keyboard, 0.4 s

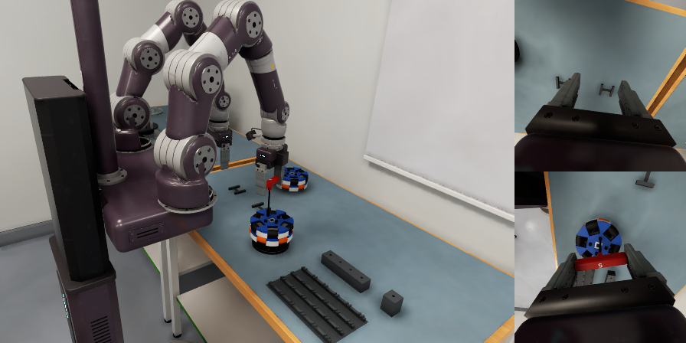R 57 478 974, -1 100 0, 57 1 82, 83. L -115 506 1201, 0 100 0, -57 0 82, 70. Base. Camera 669, 2 41 91, 100 -4 0

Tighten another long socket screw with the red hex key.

R> k1 e51 x10
